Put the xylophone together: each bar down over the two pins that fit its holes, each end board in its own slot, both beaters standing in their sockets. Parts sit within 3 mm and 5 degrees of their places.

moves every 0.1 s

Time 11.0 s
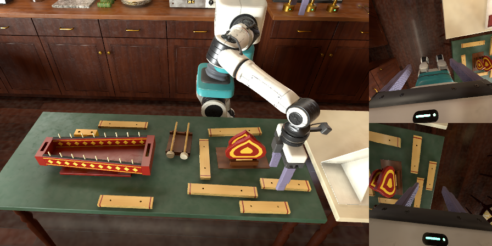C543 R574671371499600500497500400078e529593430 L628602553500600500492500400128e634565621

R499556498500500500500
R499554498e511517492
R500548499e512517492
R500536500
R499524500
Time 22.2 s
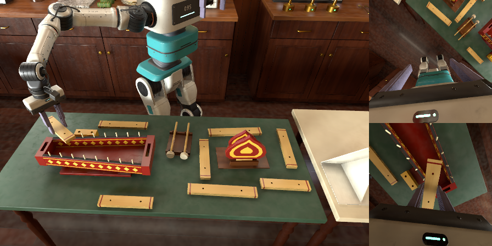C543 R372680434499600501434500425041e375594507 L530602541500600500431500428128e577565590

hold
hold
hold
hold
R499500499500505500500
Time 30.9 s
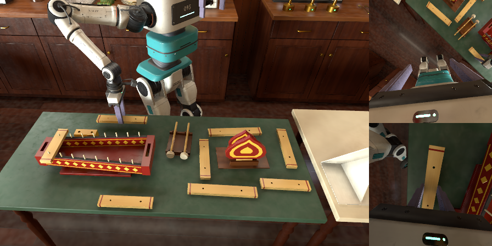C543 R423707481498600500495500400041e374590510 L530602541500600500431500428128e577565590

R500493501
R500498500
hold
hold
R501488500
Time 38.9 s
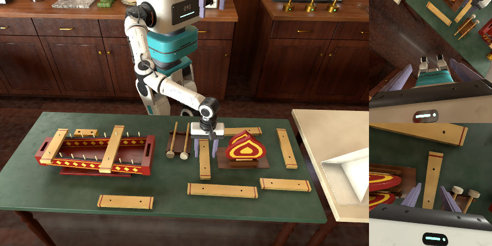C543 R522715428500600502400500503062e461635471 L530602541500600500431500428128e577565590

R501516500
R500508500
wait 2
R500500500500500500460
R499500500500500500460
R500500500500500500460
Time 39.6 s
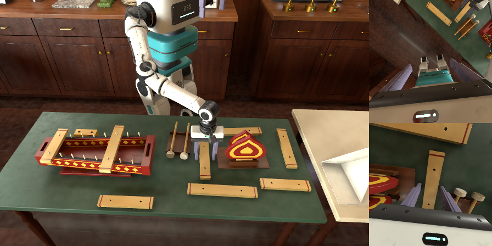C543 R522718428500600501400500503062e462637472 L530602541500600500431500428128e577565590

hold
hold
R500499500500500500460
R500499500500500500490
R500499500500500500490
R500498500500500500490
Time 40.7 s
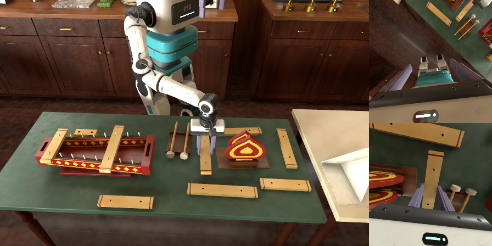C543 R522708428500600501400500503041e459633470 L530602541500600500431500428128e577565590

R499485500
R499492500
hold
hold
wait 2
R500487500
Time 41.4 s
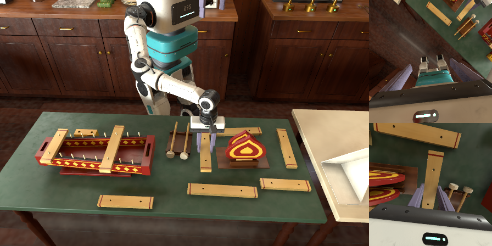C543 R522705428500600502400500503041e459632469 L530602541500600500431500428128e577565590

R497473500
R486460500
R473455500
R458460499
R447471499
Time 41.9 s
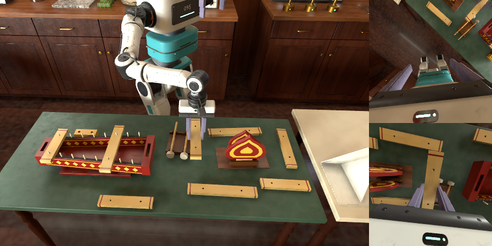C543 R508684428500600500400500503041e445625466 L530602541499600500431500428128e577565590

R439484498
R434493497
R433498497501501500500
R433498497
R434498499
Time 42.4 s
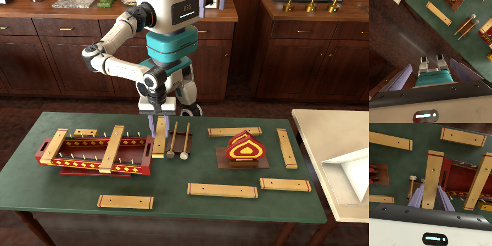C543 R476681426501600501400501503041e414619470 L530602541499600500431500428128e577565590

R434497501
R435496500
R435495498
R436496498
R437497498500501501500
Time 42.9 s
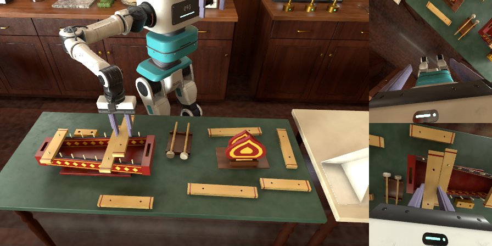C543 R440679425501600501400501503041e392608483 L530602541499600500431500428128e577565590

R436497498
R436497497
R438502497e486488518
R445508498e490492514
R464513498e496497505
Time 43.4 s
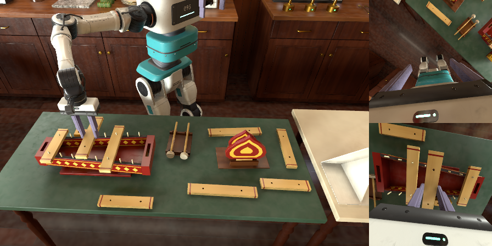C543 R405680424500600501400500504041e382599494 L529602541500600500430500428128e577565590

R483516498e500501500
R495511499
hold
hold
hold
hold
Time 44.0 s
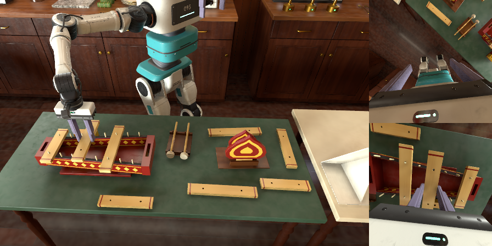C543 R402684423500600501400500504041e382599494 L530602541500600500431500428128e577565590

hold
R501500499
hold
R501500500
hold
hold
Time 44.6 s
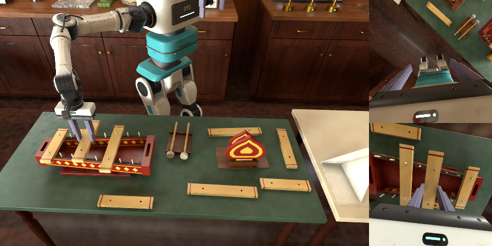C543 R403684423500600501400500504041e382600494 L530602541500600500431500428128e577565590

R500499500
R500503500
R500510501
R500515502
R500514501
R499510501
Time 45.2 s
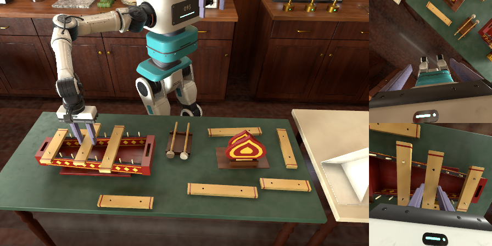C543 R403690424500600501400500504041e383600493 L530602541500600500431500428128e577565590

hold
hold
R500500500
hold
R500503500
R501509500
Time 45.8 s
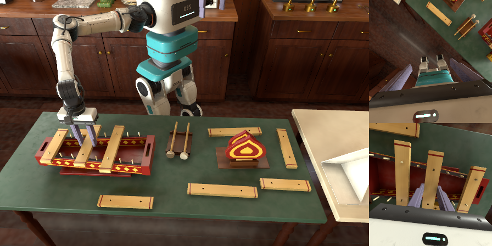C543 R402691424500600501400500504041e383600493 L530602541500600500431500428128e577565590

R502511499500500499515
R501506499500500500510
hold
hold
hold
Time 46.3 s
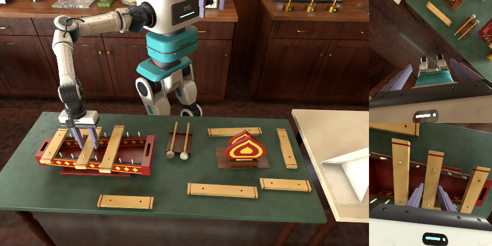C543 R403694424500600501400500504051e384601492 L530602541500600500431500428128e577565590

hold
R500493501
R500480502
R500472502
R500472501
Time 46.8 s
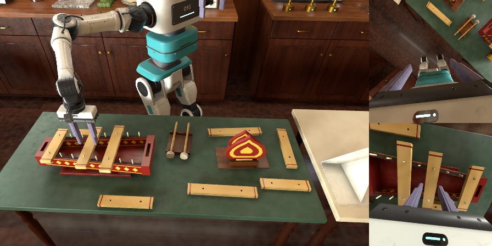C543 R403687424500600501400500504051e382599494 L530602541500600500431500428128e577565590

R500480499
R500491499
hold
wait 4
R499500500
hold
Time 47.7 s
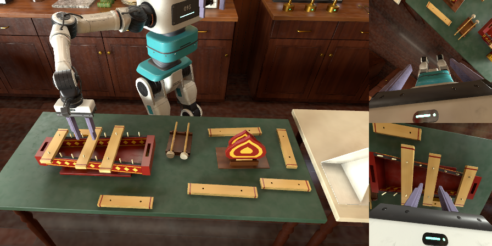C543 R403682424500600501400500504051e382598495 L530602541500600500431500428128e577565590

hold
hold
B503500503
B510500511
R501501500 B520500523
R503501499500500500500 B531501535
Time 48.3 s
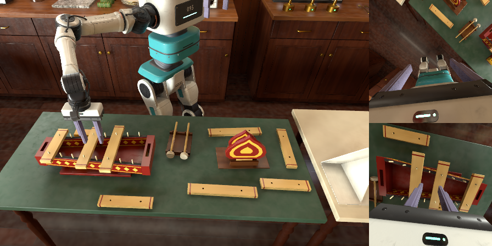C543 R411682419500600501400500501051e388598489 L534602540500600500433500426128e580565591

L503501499 B540502546
B548503556
R502500500 B555503564
B560503569
B564504573
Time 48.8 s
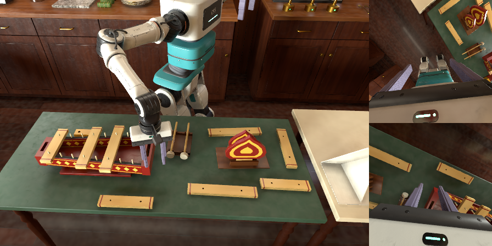C543 R482682390500600501403500476051e435598456 L571602538500600500453500412128e600565597

B566505576
R501499500 B566505576
B564505574
B560504570
B555503564
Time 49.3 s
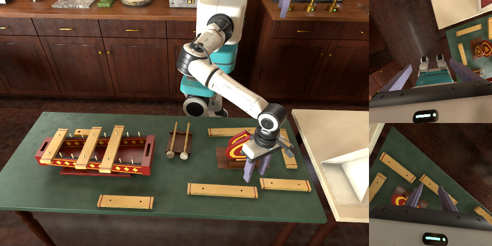C543 R567682380499600501413500450051e505599429 L611602546500600500480500402128e623566612

B548503556
R498499500 B541502548
B532501537
B522500526
R498500499 B511500514
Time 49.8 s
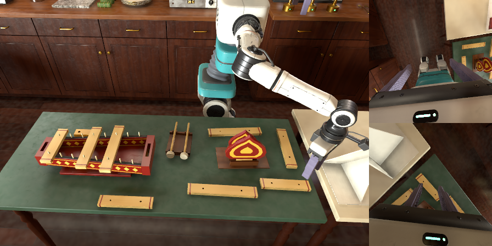C543 R610682384499600501421500438051e548598424 L630602555499600500494500400128e634566623

R497500499 L497499499
hold
hold
hold
hold
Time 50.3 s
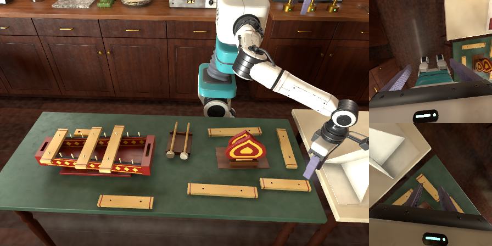C543 R611682384499600501422500438051e549598424 L630602555500600500494500400128e634565623

hold
L500500500
hold
hold
hold
R498504502500496500500
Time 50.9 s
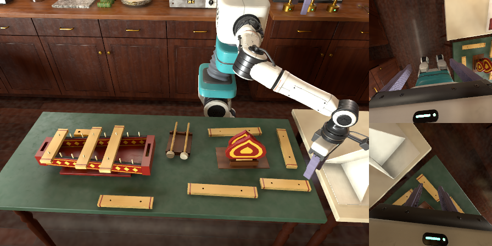C543 R611682384499600501422500438051e549598424 L631602555500600500494500400128e634565623

R495508504500490500503
R492513507500484500500
R491517510500480500506
R490519511500478500500
R488518510500477500505
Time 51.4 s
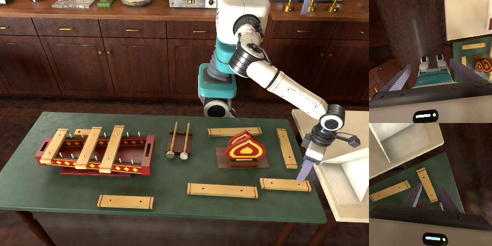C543 R606690388499600501448500415059e546596425 L631602555500600500494500400128e634565623

R488519510500476500500
R488520510500476500503
R489519510500478500500
R490516509500480500500
R493512506500485500500
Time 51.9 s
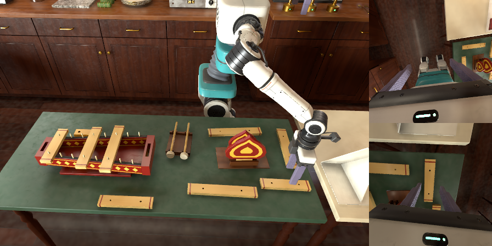C543 R601700393499600500484500401062e544595426 L631602555500600500494500400128e634565623

R496508504500490500500
R498503502500495500500
hold
R500500500
hold
R500502500
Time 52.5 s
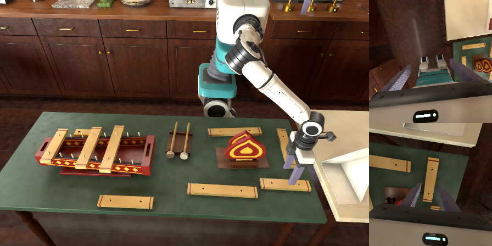C543 R600702394499600500494500400062e543595426 L631602555500600500494500400128e634565623

R501509500
R502518500
R503526500
R503529499501500500500
R501524500
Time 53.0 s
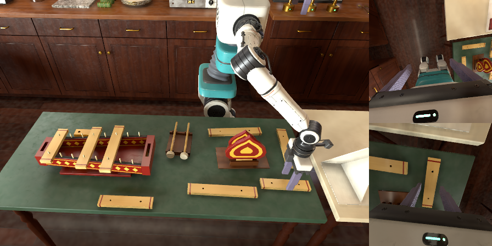C543 R600711394499600500493500400062e549599424 L631602555500600500494500400128e634565623

R499517500
R499508500499500500500
R500502500
hold
R500500500500500500460
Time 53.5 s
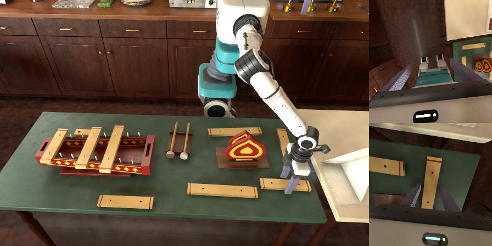C543 R600717394499600500493500400062e551601423 L631602555500600500494500400128e634565623

R500500500500500500460
R500500500500500500460
R500500500500500500460
R500500500500500500490
R500500500500500500490
R500499500500500500490
R500493501e494500501
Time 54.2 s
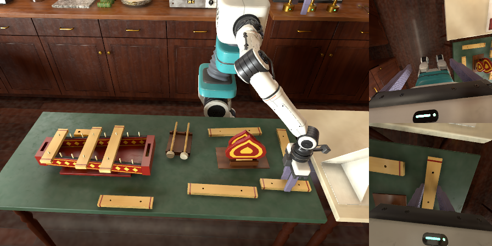C543 R600717394499600500493500400041e551600423 L631602555500600500494500400128e634565623

R500486501
R500479501
R500475500
R500477500
R499484501
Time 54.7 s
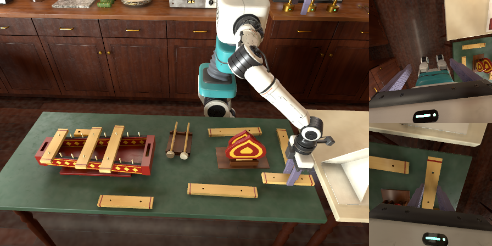C543 R600706394499600500493500400041e545597425 L631602555500600500494500400128e635565623

R500492501
hold
R500500500
hold
R499499500
R499492500
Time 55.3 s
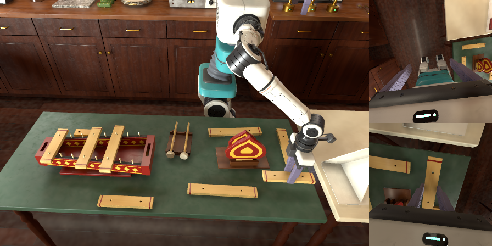C543 R600704395499600500493500400041e544596425 L631602555500600500494500400128e635565623

R500483500
R501471500
R502463500
R501461500
R500464500e490496505
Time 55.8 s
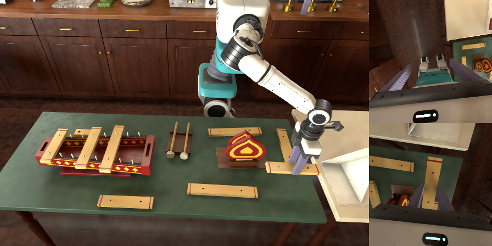C543 R601688395499600500493500400041e539592428 L631602555500600500494500400128e635565623

R500473500
R500482500
R499491500
hold
hold
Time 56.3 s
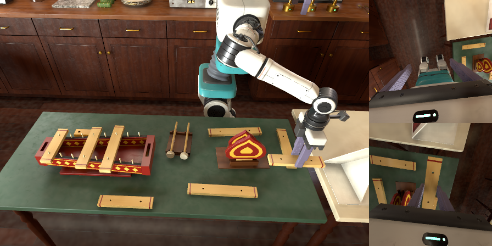C543 R600679395499600500493500400041e537591429 L631602555500600500494500400128e634566623

hold
B497500497
B489500487
B478501472
R497499499 L497499499 B466501458
B456502446
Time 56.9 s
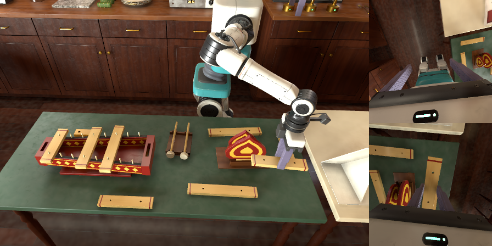C543 R579679392498600500486500401041e518591431 L622602550499600500487500401128e630566618

B449503437
R498499500 B444504431
B442504429
L499500500 B442503429
B445503432
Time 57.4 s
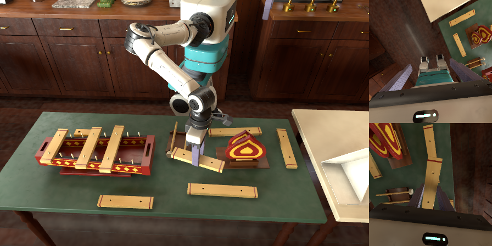C543 R504679397499600501461500408041e456590451 L586602539500600500462500408128e613566601

B450503438
B458503447
R502500500 L502500501 B467502458
R503500500 B478501472
B490500486
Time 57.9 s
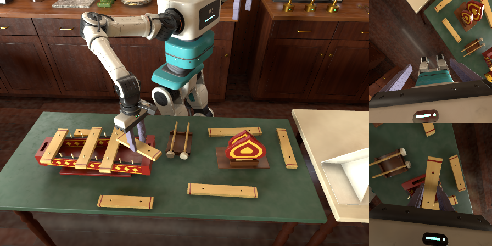C543 R454679412500600501445500417041e417591474 L560602536500600500446500416128e598565593

R503500499 L503501500 B504500492
B520500485
R501500499 B535499471
B547498460
R499501499 B552497455
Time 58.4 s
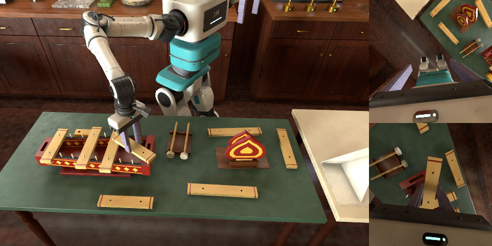C543 R452679410499600501439500421041e419591473 L566602527500600500440500420128e610566578

L500500499 B550498457
B542499464
B529499475
R500499501 B512499488
R500499501
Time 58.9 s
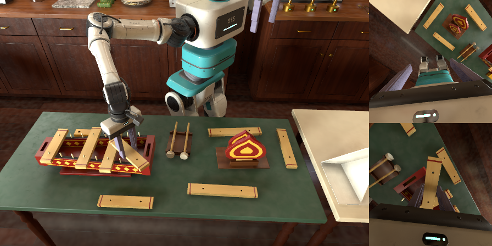C543 R448680403499600501429500429041e423591471 L577602504499600500430500429128e625566553

hold
hold
hold
hold
hold
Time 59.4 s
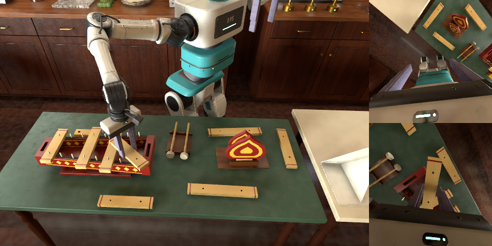C543 R448679404499600501429500429041e423591472 L576602505500600500430500429128e624566553

R494490502500502500500
R486482504500505500500
R469484510500511500500
R453492515500517500500
R443499518500520500500
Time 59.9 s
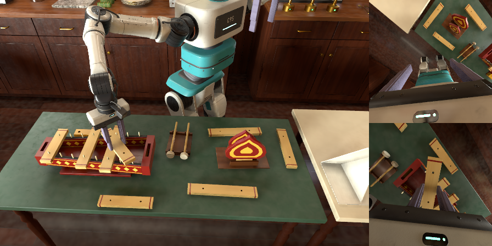C543 R438674407499600501421500439041e421587479 L577602505500600500430500429128e624566553

R440502519500521500500e493498523
R440503519500521501500e494501519
R441503519500521501500e495503514
R439502519500521501500
R437502520500521501500
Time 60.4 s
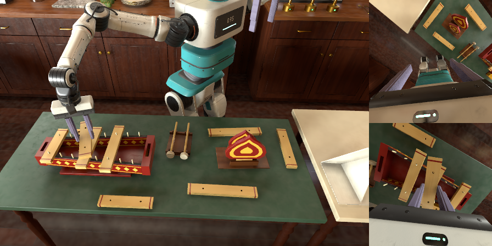C543 R405675417500600501403501474041e417587489 L576602505499600500430500429128e624566553

R442507518500520501500
R451512514500517501500
R467516508500511501500
R483517504500505501500
R494511501
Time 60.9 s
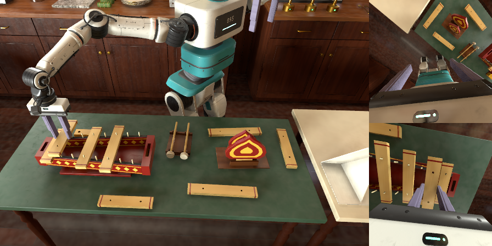C543 R379682424501600501400500504041e416594487 L576602505500600500430500429128e624566553

hold
hold
hold
R500507500
R499513500
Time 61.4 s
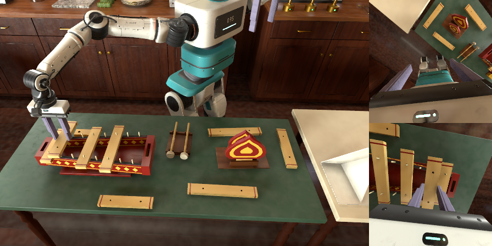C543 R379684424500600501400500504041e416595486 L576602505500600500430500429128e624566553

R499514500
R500512500
R500512500
R500511500
R500506499
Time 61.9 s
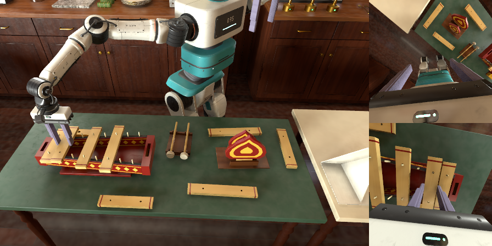C543 R379691424500600501400500504041e416598485 L576602505500600500430500429128e624566553

hold
hold
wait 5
R500500501500501500514
R500500501500501500510
hold
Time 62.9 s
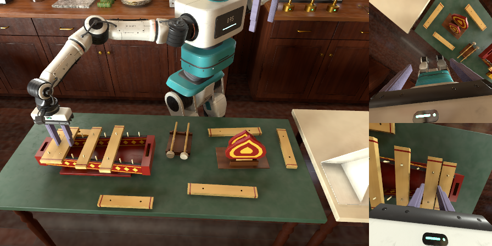C543 R379691424500600501400500505041e416598485 L576602505500600500430500429128e624566553

hold
R499494500
R499483500
R499475500e500491504
R501473499500499500500e500491505
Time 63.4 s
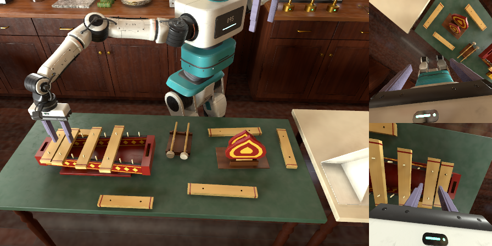C543 R378685424500600501400500505051e416595486 L576602505500600500430500429128e624566553

R511478497500496500500
R527487494500492500500
R543494489500488500505
R556500484500485499500
R562503483501483499503e503494496
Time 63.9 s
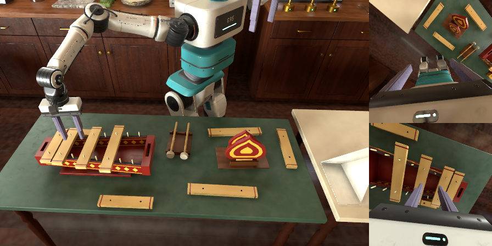C543 R396678420499600501401499487051e417588489 L577602505500600500430500429128e624565553

R564504485501482499500
R564503487500482499500
R563502488500482499500
R562502487500482500500
R562503484500482500500e505507478
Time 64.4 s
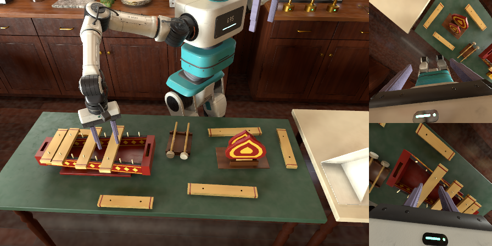C543 R431680413498600501411499455054e420586482 L576602505500600500430500429128e624566553

R561504482500482499503e506514473
R560505482500483499500
R559506484500483499504
R561506486500482499500
R561505487500482500500
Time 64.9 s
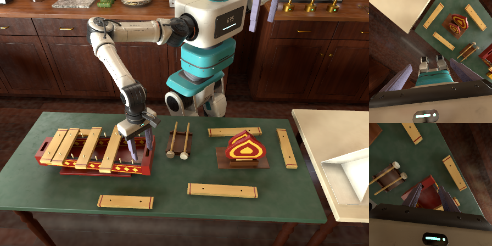C543 R464683404499600501431500427058e426594465 L576602505500600500430500429128e624566553

R560503486500482500500
R559503485500482499500
R561503486500482499500
R563504486499482500503
R564505484499482500500
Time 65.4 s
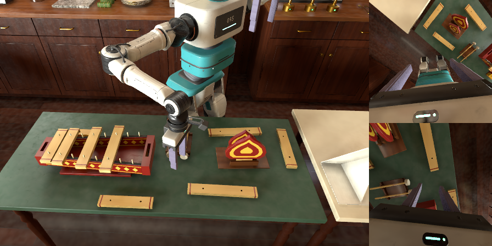C543 R498685397498600501460500408058e441611446 L576602505500600500430500429128e624566553

R562507483500483500504e548529470
R560510485500483500500e550524475
R554518487499484499500
R546530489499487499500
R532534492499491500500
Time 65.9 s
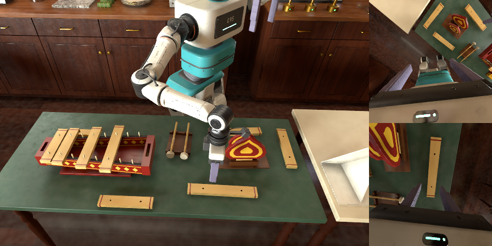C543 R529693389499600501489501401062e468625433 L577602505500600500430500429128e624566553

R517531496499495500500
R506521498
R501509499
R500502500
hold
